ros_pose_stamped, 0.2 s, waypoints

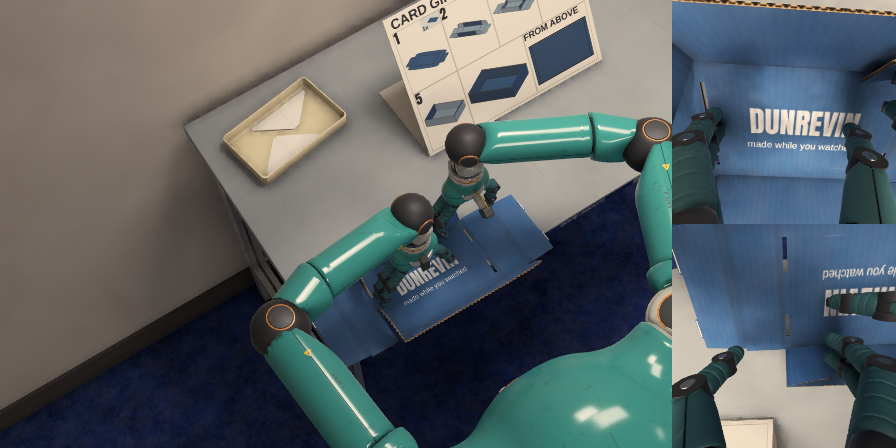R 532 -153 44, 0 0 -100, 2 100 0, 90, tips 0 -54 146, 12 53 146, -12 53 146. L 487 -13 16, 1 0 -100, -2 -100 0, 126, tips 0 75 146, 12 -75 146, -12 -75 146. Base. Camera -219 395 1676, 46 -18 -87, -52 -85 -10
right_pose: {position: {x: 0.5318, y: -0.1529, z: 0.0441}, orientation: {x: -0.008, y: -1.000, z: 0.000, w: 0.001}}
right_gripper: {position: 0.0896}
right_thumb: {thumb_x: 0.0000, thumb_y: -0.0539, thumb_z: 0.1459}
right_index: {index_x: 0.0115, index_y: 0.0526, index_z: 0.1462}
right_middle: {middle_x: -0.0115, middle_y: 0.0530, middle_z: 0.1461}
left_pose: {position: {x: 0.4873, y: -0.0131, z: 0.0161}, orientation: {x: 1.000, y: -0.011, z: 0.003, w: 0.001}}
left_gripper: {position: 0.1261}
left_thumb: {thumb_x: 0.0000, thumb_y: 0.0754, thumb_z: 0.1458}
left_index: {index_x: 0.0115, index_y: -0.0747, index_z: 0.1462}
left_middle: {middle_x: -0.0115, middle_y: -0.0750, middle_z: 0.1460}
base: {forward: 0.0000, left: 0.0000, turn_left: 0.000}

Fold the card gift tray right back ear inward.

right_pose: {position: {x: 0.5160, y: -0.1629, z: 0.0921}, orientation: {x: 0.000, y: -1.000, z: 0.000, w: -0.001}}
right_gripper: {position: 0.0894}
right_thumb: {thumb_x: 0.0000, thumb_y: -0.0541, thumb_z: 0.1458}
right_index: {index_x: 0.0115, index_y: 0.0532, index_z: 0.1470}
right_middle: {middle_x: -0.0115, middle_y: 0.0538, middle_z: 0.1461}
left_pose: {position: {x: 0.4864, y: -0.0128, z: 0.0078}, orientation: {x: 1.000, y: -0.010, z: -0.002, w: 0.001}}
left_gripper: {position: 0.1184}
left_thumb: {thumb_x: 0.0000, thumb_y: 0.0749, thumb_z: 0.1452}
left_index: {index_x: 0.0115, index_y: -0.0712, index_z: 0.1470}
left_middle: {middle_x: -0.0115, middle_y: -0.0691, middle_z: 0.1489}
base: {forward: -0.0004, left: 0.0002, turn_left: 0.000}
